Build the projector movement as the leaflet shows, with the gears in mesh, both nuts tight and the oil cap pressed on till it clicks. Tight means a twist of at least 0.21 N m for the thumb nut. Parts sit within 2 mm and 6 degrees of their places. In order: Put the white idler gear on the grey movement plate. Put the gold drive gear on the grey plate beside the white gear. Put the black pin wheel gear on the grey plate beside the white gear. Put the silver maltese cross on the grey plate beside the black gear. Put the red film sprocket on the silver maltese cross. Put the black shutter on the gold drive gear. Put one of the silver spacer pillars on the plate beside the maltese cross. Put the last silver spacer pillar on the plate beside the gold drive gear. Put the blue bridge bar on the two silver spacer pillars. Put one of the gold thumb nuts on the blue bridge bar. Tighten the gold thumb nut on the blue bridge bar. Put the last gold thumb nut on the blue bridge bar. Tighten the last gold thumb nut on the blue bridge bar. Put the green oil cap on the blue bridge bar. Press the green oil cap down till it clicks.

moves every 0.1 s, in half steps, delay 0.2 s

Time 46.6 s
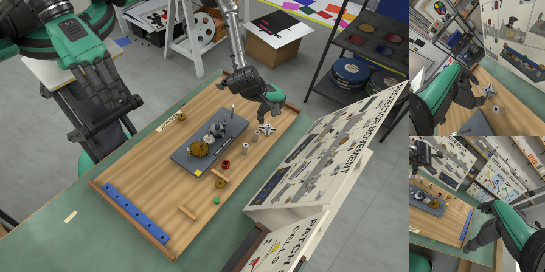C552 R450599362500600499571500429096t515488623i521606624m504606625r487607622l472604602e369589336 L552662395505600504416507446019t515480625i515434626m506456574r490460566l479460560e508595460

Lt500499500i500501500m500500501l500501500
Lt500497499i500502499m500500501
L500500500t499498500i499496501m500500501
hold
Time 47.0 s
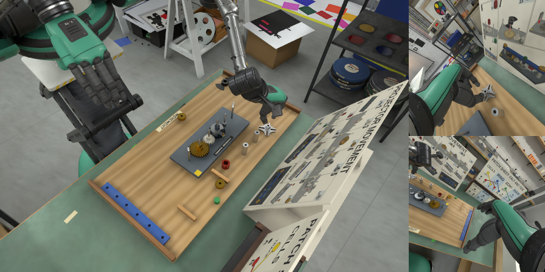C552 R450599362500600499571500429096t515488623i521606624m504606625r487607622l472604602e369589336 L552663395506600504416507446010t515473624i516439625m506456574r490460566l479461559e508595460

hold
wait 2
L498512501
L499526498500500497500
L499534498
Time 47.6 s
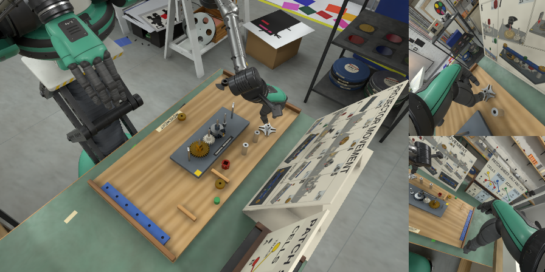C552 R450599362500600499571500429096t515488623i521606624m504606625r487607622l472604602e369589336 L552663395506600504416507446009t515471624i515436626m506456575r490460566l479461560e508596460

L500532500
L500526500
L498520501
hold
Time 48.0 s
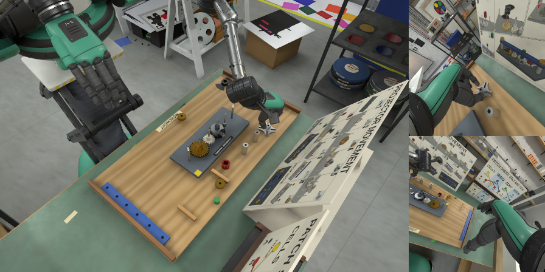C552 R450599362500600499571500429096t515488623i521606624m504606625r487607622l472604602e369589336 L552670395507600504416508446009t515471624i515436626m506456575r490460566l479461560e507599459

L500502500
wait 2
Lt500497500i500504500
Lt500495500i500506500
Li501506500
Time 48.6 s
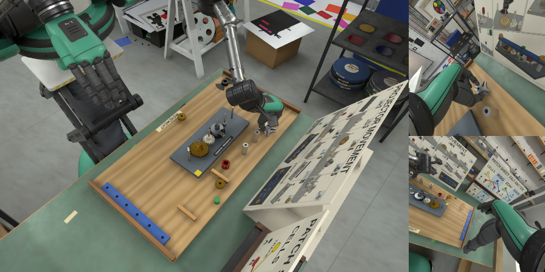C552 R450599362500600499571500429096t515488623i521606624m504606625r487607622l472604602e369589336 L552672395507600504416508446009t515471624i515436626m506456575r490460566l479461560e507600458

Lt500496500i501507500
Lt500496500i501506500
Lt501500500i500503499
Lt501496498i501506497m500500499l500499499
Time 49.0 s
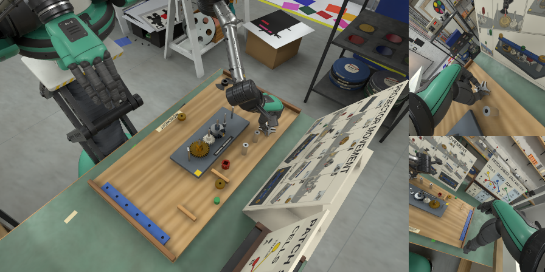C552 R450599362500600499571500429096t515488623i521606624m504606625r487607622l472604602e369589336 L552672395507600504416508446002t515466624i516442626m506456575r490460566l479461560e507600458

Lt501491497i502510496m500500497r500500497l501500497
hold
Lm500500497r500500497l501499497
Li501508497m500500497r500500497l501499497
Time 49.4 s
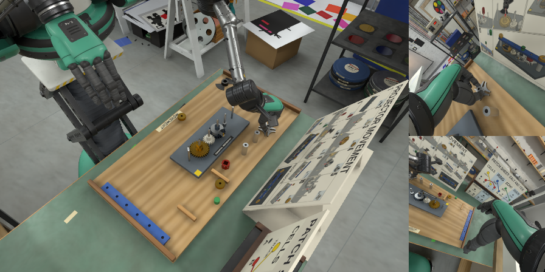C552 R450599362500600499571500429096t515488623i521606624m504606625r487607622l472604602e369590336 L552672395507600504416508446001t515466624i516444625m506456574r490460565l479461559e507600458

Lm500500497
Lm500500497r500500497l500500498
hold
L500492500m500500497r500499497l500500498
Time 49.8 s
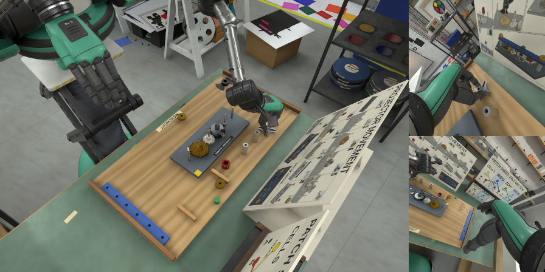C552 R450599362500600499571500429096t515488623i521606624m504606625r487607622l472604602e369589336 L552672395507600504416508446001t515466624i516444625m506456569r490460561l479460555e507600458

L498486501
L498478501m500500497r500499498l500499498
L496472501500504500500e504480507
L487462500500516500500m500500497r499499499e509470521
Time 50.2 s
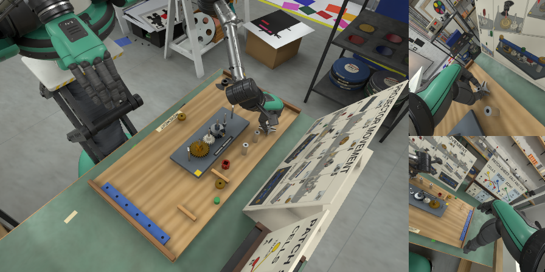C552 R450599362500600500571500429096t515488623i521606624m504606625r487607622l472604602e369589336 L552670395507600504416508446001t515466624i516444625m506456566r490459558l479460553e507600459

L474454500500528500500e513462538
L461450503500538500500m500499498r500499499l500499499
L454450504501546502500
L451458504501550502500
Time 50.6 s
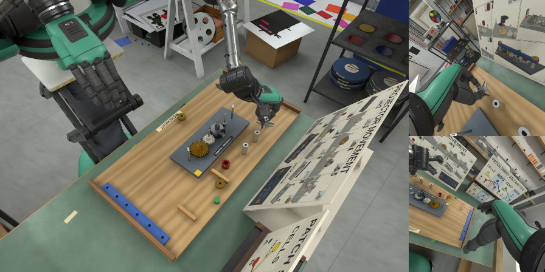C552 R450599362500600500571500429096t515488623i521606624m504606625r487607622l472604602e369590336 L548662395508600503410508458001t515466624i516444625m506456563r490458557l478459552e509594463

L450464502500552500500r499499499
L452466501500552500500
L452468501501552502500
L452470501500552503500e502484553
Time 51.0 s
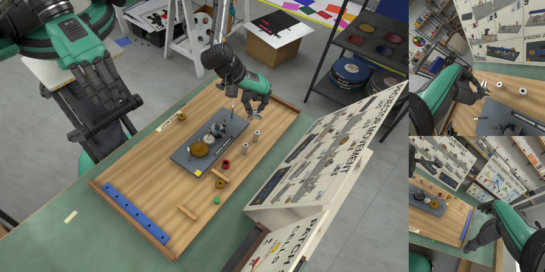C552 R450599362500600500571500429096t515488623i521606624m504606625r487607622l472604602e369589336 L538654395509600500401509494001t515466624i516444625m506455563r490458556l478458551e512588475

L452474501498552501500e499484550
L450480502500552500500
L451486504500552500500
L454500504500548503500
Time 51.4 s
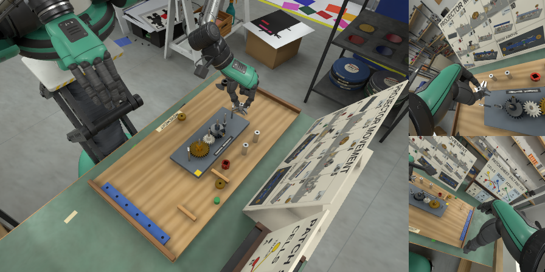C552 R450599362500600500571500429096t515488623i521606624m504606625r487607622l472604602e369590336 L528648395508600497405508531001t515466624i516444625m506455563r489457556l478458551e512585487

L461512503500540503500
L473526502500528500500
L486532501500516500500
L494522499
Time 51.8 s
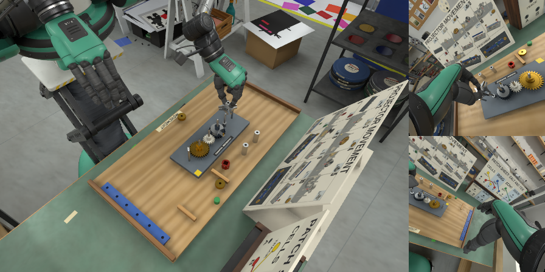C552 R450599362500600499571500429096t515488623i521606624m504606625r487607622l472604602e369590336 L519648396506600495420508560001t515466624i516444625m506455563r489457556l478458551e512586495

L500508500
L500500500
hold
hold
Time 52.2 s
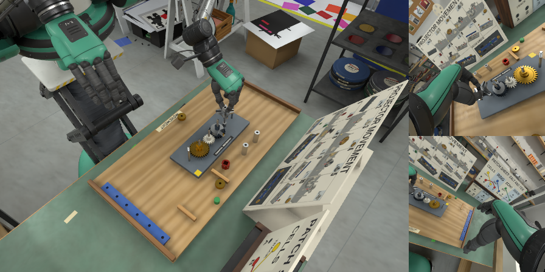C552 R450599362500600500571500429096t515488623i521606624m504606625r487607622l472604602e369590336 L518653396506600495423508563001t515466624i516444625m506455563r489457556l478458551e512588496

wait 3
L503504500501494504500t502491498i501507498
L506508498502488506500
L503508497501490504500
L502508499e500496490
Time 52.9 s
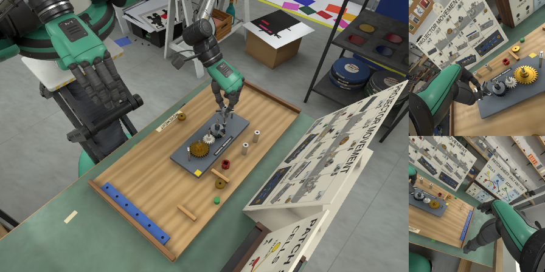C552 R450599362500600499571500429096t515488623i521606624m504606625r487607622l472604602e369590336 L518653396505600495422507562001t515466624i516444625m506455563r489457556l478458551e512588496

L500510500
L498510501
L498508501
hold
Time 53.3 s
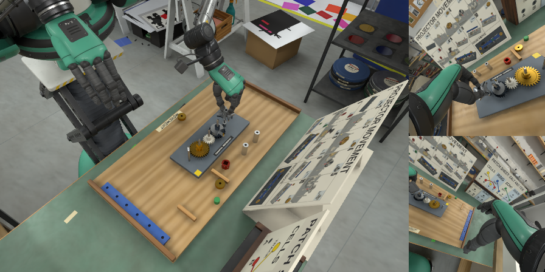C552 R450599362500600499571500429096t515488623i521606624m504606625r487607622l472604602e369589336 L518655395503600496419505559001t516465624i516443626m506455563r489457556l478458551e512588494

hold
hold
L500514500500502500500
L500530500500504500500
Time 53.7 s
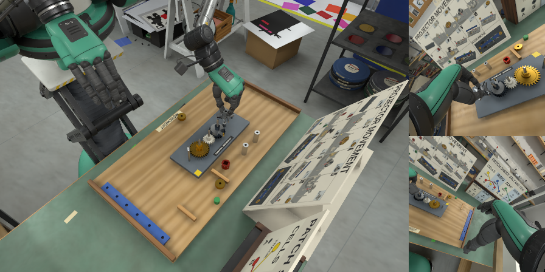C552 R450599362500600499571500429096t515488623i521606624m504606625r487607622l472604602e369590336 L518656396503600496419505559001t516465624i516443626m506455563r489457556l478458551e512588494

L500536500500504500500
L500528500500504500500
L500520500
L499514498
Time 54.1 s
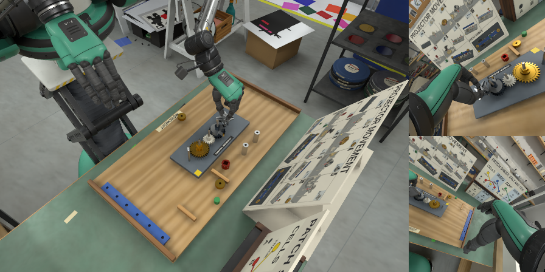C552 R450599362500600499571500429096t515488623i521606624m504606625r487607622l472604602e369590336 L518661396503600496420505560001t515465624i516443626m506455563r489457556l478458551e513590494

hold
L500510500
hold
hold
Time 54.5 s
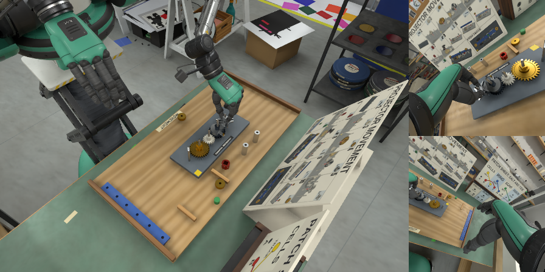C552 R450599362500600499571499429096t515488623i521606624m504606625r487607622l472604602e369589336 L518663396503600496421505561001t515465624i516443626m506455563r489457556l478458551e513591493

hold
L502502499
L502496499
hold
hold
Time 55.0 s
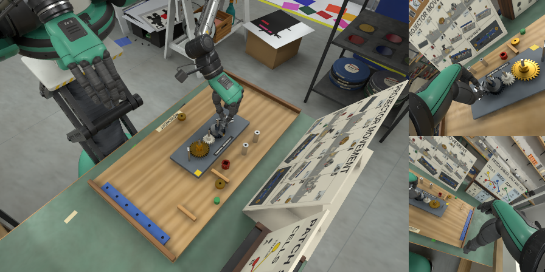C552 R450599362500600499571500429096t515488623i521606624m504606625r487607622l472604602e369590336 L518663396503600496421505561001t515465624i516443626m506455563r489457556l478458551e513591493

hold
hold
hold
L500498500
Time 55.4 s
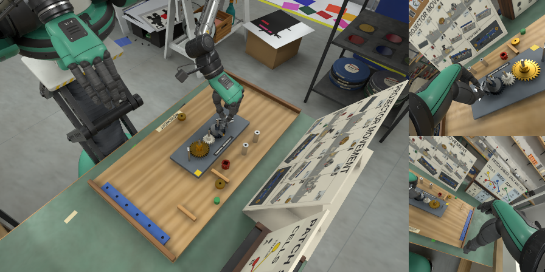C552 R450599362500600499571500429096t515488623i521606624m504606625r487607622l472604602e369590336 L518663396503600496421505561001t515466624i516444626m506455563r489457556l478458551e513591493

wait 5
L502498499
hold
hold
L502502499500502500500
L502504499
L501508502503502500500
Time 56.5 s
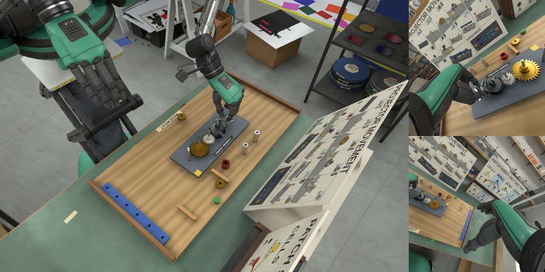C552 R450599362500600499571500429096t515488623i521606624m504606625r487607622l472604602e369590336 L518663396503600496421505561001t516466625i516444626m506455563r489457556l478458551e513591494

L500510500
L500508500
hold
hold
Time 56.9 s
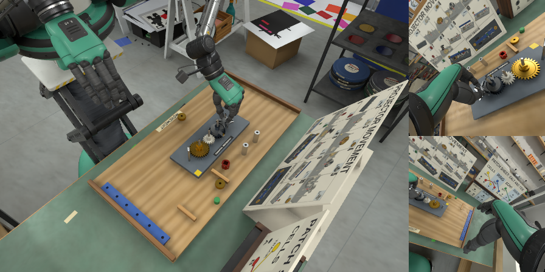C552 R450599362500600499571500429096t515488623i521606624m504606625r487607622l472604602e369589336 L519664396503600497422504562001t516466625i516444626m506455563r489457556l478458551e513592493

Lt500495499i500503499
L500498500t500501500i500501500
Li500499500
L500498500t500502500i500499500
L500496500t500502500i500498500
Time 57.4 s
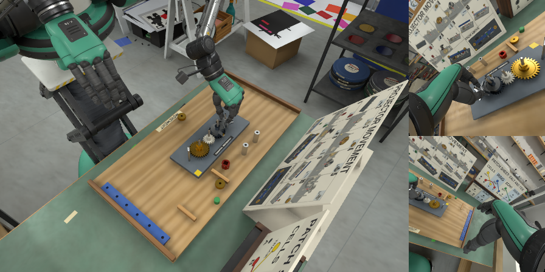C552 R450599362500600499571500429096t515488623i521606624m504606625r487607622l472604602e369590336 L519664396503600497422504562003t515467625i516443626m506455563r489457556l478458551e513592493

L500492500t500503500i500497500
L499478496t500504500i499493500m500501504r500500503l500501503e499486496
L498464491t500502500r500501503e499480496
L498460478m500501508r500502507l501502506e499482483
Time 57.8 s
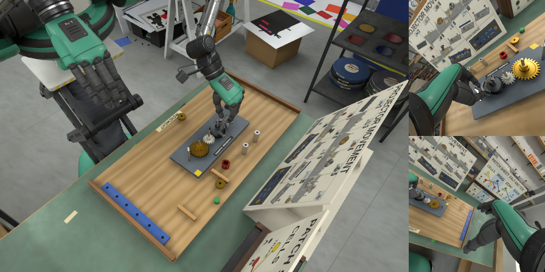C552 R450599362500600499571500429096t515488623i521606624m504606625r487607622l472604602e369590336 L519663396503600497422504562007t515470625i516441626m506455563r489457556l478458551e513591493

L499468470t500499500m500500505r500501504l501501504
L498482478m500499504l500500503
L499496493m500500502r500500502l500500502
Lm500500502
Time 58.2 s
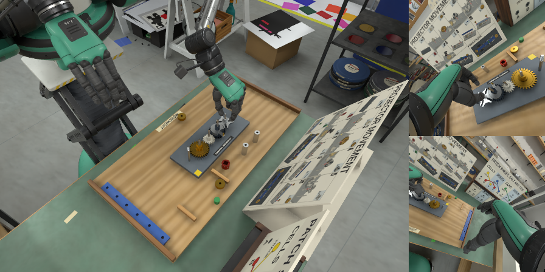C552 R450599362500600499571500429096t515488623i521606624m504606625r487607622l472604602e369589336 L518656391503600497422504562010t515471625i515435626m506456570r490459562l478460557e513588490

Lm500500502r500500502
Lr500500502l501500501
Lt500504501i500494501m499500506
Lt499517502i500481502m499498520
Lt500531501i502470501m498479543r500501501l500501501
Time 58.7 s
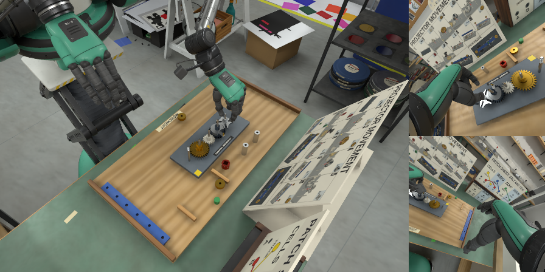C552 R450599362500600499571500429096t515488623i521606624m504606625r487607622l472604602e369590336 L518656391503600497422504562010t515471625i515435626m506456573r490459564l478460558e513588489

Lt500535497i506471498m498445545
Lt501526496i506478496m500446531
Li506488497m502463510
Lm502482500
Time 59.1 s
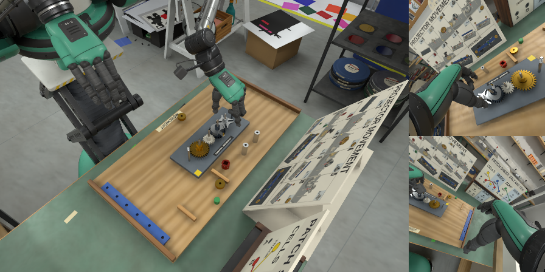C552 R450599362500600499571500429096t515488623i521606624m504606625r487607622l472604602e369589336 L518656391503600497422504562063t515499626i518406627m504436617r490460566l478461560e513588489

hold
L500498500t499497501i501503501m501501499
L500492500t499491501i500510501m500510499
L500486500t500489501i500512501m500511500
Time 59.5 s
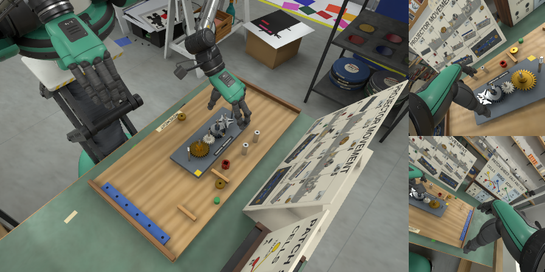C552 R450599362500600499571500429096t515488623i521606624m504606625r487607622l472604602e369589336 L518656391503600497422504562096t516512623i523394624m506395626r490460566l478461560e513588489

L499482496500496500500t500489501i500511500m500512500
L498482488500490500500t500489500i500510500m500512500
L499488477500484500500t500488500i500511500m500512500
L499496467500478500500t500489500i500510500m500512500
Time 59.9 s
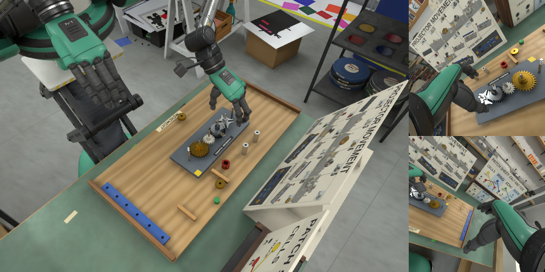C552 R450599362500600499571500429096t515488623i521606624m504606625r487607622l472604602e369589336 L518654390503600497421504561079t515501624i523407626m506406625r490460566l478461560e513587489

L498500460500472500500t500489500i500510500m500512500
L499504454500468500500t500490500i500511500m500512500
L497508453500466500500t500491500i500511500m500505500e486496423
L497508453499466498500t500492500i500506500m500505500
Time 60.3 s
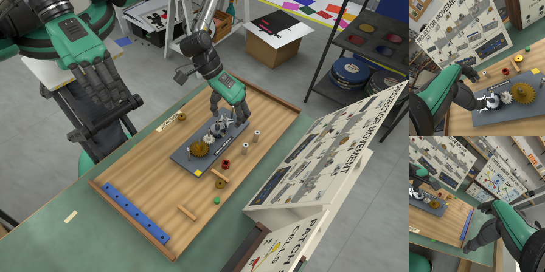C552 R450599362500600499571500429096t515488623i521606624m504606625r487607622l472604602e369589336 L518652384503600498413504549051t515488625i523420626m506422625r490460566l478461560e512586480

L497508453500466497500t500498499i500503499m500503499
L496512454502466499500t501489498i500507498m500508498r500499498l501499498
L497516453500466500500t500500499i500501500m500501500r500499500l501500500
L499518454500466500500t500493499i500503500m500502500r500500499l500500499
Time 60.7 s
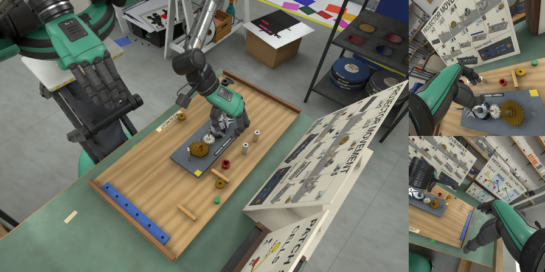C552 R450599362500600499571500429096t515488623i521606624m504606625r487607622l472604602e369589336 L518654374504600499403504525033t515478625i523430626m506430625r490460566l478461560e508587463

L497524458500468500500t499502501i500497501m500497501r500500501l500500501
L496528464499472498500
L498532473499480498500t500503501
L500532484499488498500
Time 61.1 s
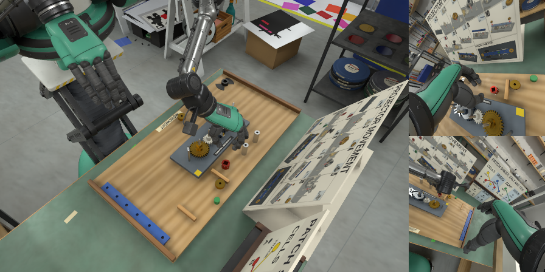C552 R450599362500600499571500429096t515488623i521606624m504606625r487607622l472604602e369589336 L517658365503600500400503501025t515473623i523433625m506433625r490460565l478461559e502591448

L501522494
hold
hold
hold
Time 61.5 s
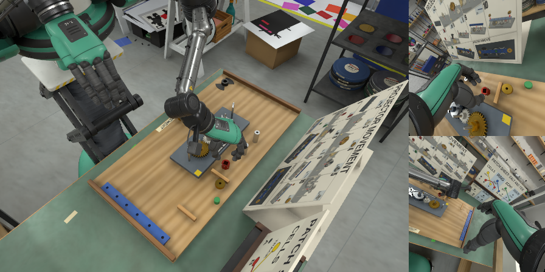C552 R450599362500600499571500429096t515488623i521606624m504606625r487607622l472604602e369590336 L517664361504600500401504491029t515475624i523431626m506431625r490459566l479461560e497596441

hold
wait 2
L500512500
L501524502501500502500e496506495
L501532502
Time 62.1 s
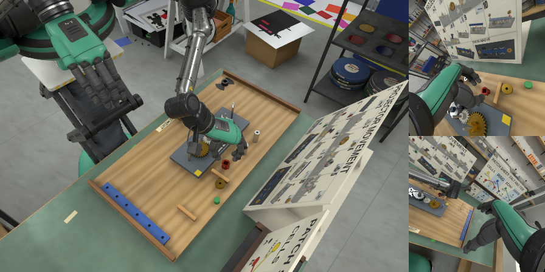C552 R450599362500600500571500429096t515488623i521606624m504606625r487607622l472604602e369590336 L517664361504600500400504491029t515475624i523431626m506431625r490459566l479461560e497596441

L503530500
L500528500
L500522500
hold
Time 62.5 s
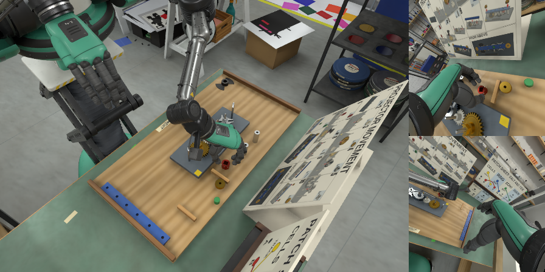C552 R450599362500600499571500429096t515488623i521606624m504606625r487607622l472604602e369590336 L518670361503600500400503491029t515476624i523431626m506431625r490459566l479461560e496599441

hold
hold
Lt500495500i500505500m500505500
hold
Lt500495500i500506500m500505500
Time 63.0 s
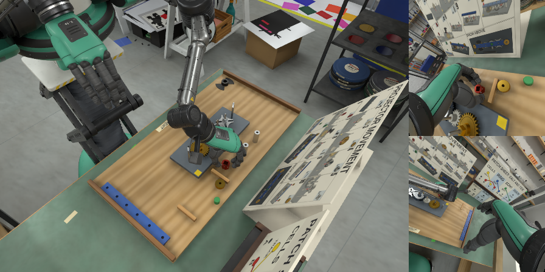C552 R450599362500600499571500429096t515488623i521606624m504606625r487607622l472604602e369590336 L518673361503600500400503491029t515476624i523431626m506431625r490459566l479461560e496600440

Lt500495500i500506500m500505500
Li500506500m500505500
L498500501t500499500i500502500m500501500
Lt501495499i499503499m500501499
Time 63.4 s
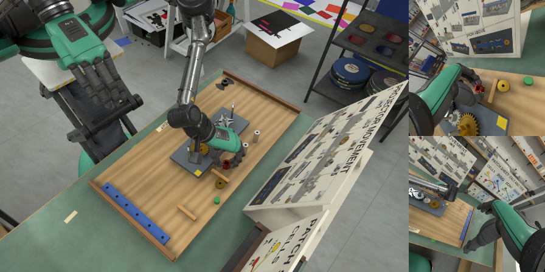C552 R450599362500600499571500429096t515488623i521606624m504606625r487607622l472604602e369590336 L518673361503600500400503491019t515471625i524437626m506436625r490459566l479461560e496600440

Lt501490497i499504498m500503498r500500497l500500497
Lt501487496i499506498m500505498l501500497
Li499506498r500500497
Lt501488497i499508498m500506498r500500497l501499498
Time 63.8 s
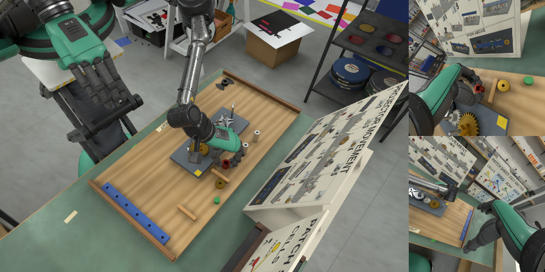C552 R450599362500600499571500429096t515488623i521606624m504606625r487607622l472604602e369590336 L517673361503600500400503491018t515471625i524438626m506437625r490459565l478461559e496600440

Ll501499498
Lr500500497l500500498
Lr500499497l500500498
hold
L500496500r500499497l500499498
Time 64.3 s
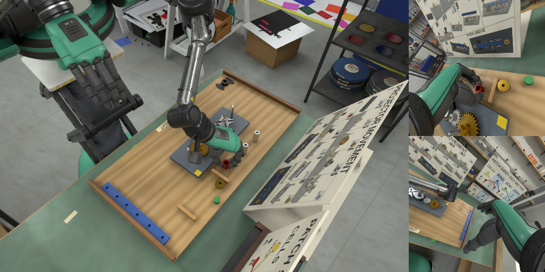C552 R450599362500600499571500429096t515488623i521606624m504606625r487607622l472604602e369590336 L517673361503600500400503491016t515470624i524438626m506438625r490459561l479460555e496600440

L500490500
L500484503
L499478506r500499499l500499498
L501470517500504500500
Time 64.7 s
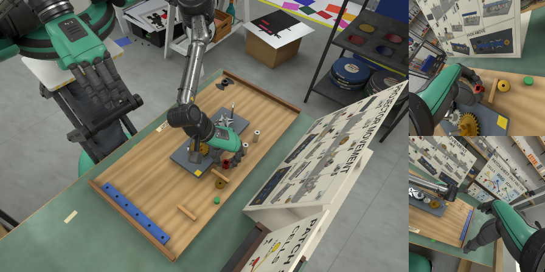C552 R450599362500600499571500429096t515488623i521606624m504606625r487607622l472604602e369590336 L518672361503600500400503491016t515470625i524439626m507438625r490459557l478459553e496600440

L501460533500508500500
L502452553500510500500e538458559
L502446571500514500500
L502444584502516499500
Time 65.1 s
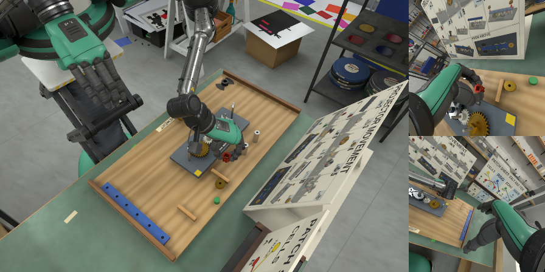C552 R450599362500600500571500429096t515488623i521606624m504606625r487607622l472604602e369590336 L518666365504600500400504494016t515470625i524439626m507438625r490458556l478458551e500596445

L500446591503518500500
L498454589501518502500
L499468584501518502500e521478594
L499488568501514502500
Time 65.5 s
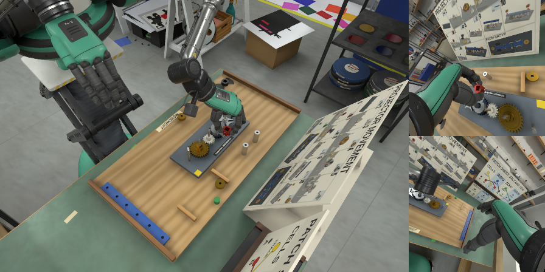C552 R450599362500600500571500429096t515488623i521606624m504606625r487607622l472604602e369590336 L518655381505600500400505505016t515470625i524439626m507438625r490458556l478458551e509587463

L500510544501508502500
L499518521501504502500
hold
Lt502487496r500499499
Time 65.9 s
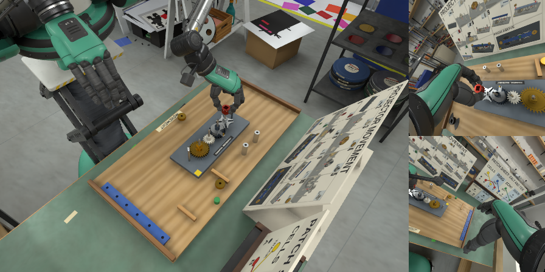C552 R450599362500600499571500429096t515488623i521606624m504606625r487607622l472604602e369590336 L518652395504600499401504515016t515470625i524439626m506438625r490458556l478458551e512585480

hold
hold
hold
hold
